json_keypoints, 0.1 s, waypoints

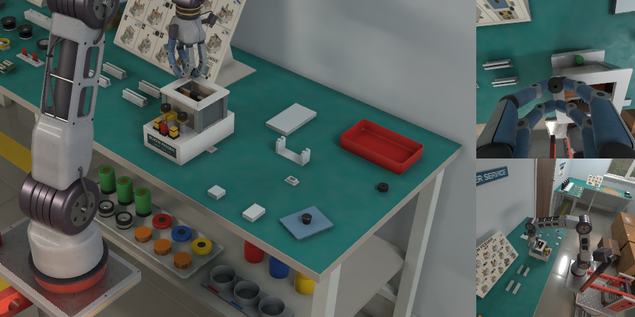R 798 91 152, -7 1 -100, -12 -99 0, 18, tips 18 -17 147, 18 17 147, -18 5 143, -18 -5 142. Base. Camera -389 -1053 1100, 62 51 -59, 64 -76 2
{"arm": {"points": [806.4, 90.2, 272.2, 799.9, 109.7, 152.4, 795.4, 72.1, 152.5], "thumb": [18.1, -16.7, 146.5], "index": [18.4, 17.1, 146.7], "middle": [-18.4, 4.8, 142.7], "ring": [-18.4, -5.4, 142.4]}, "base": [0.0, 0.0, 0.000]}

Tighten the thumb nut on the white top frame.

{"arm": {"points": [806.5, 90.8, 272.2, 801.5, 104.5, 152.5, 794.4, 81.7, 152.5], "thumb": [18.3, 6.5, 135.5], "index": [15.4, -15.0, 129.7], "middle": [-18.4, -15.7, 130.8], "ring": [-18.4, 14.5, 131.4]}, "base": [0.0, 0.3, 0.000]}
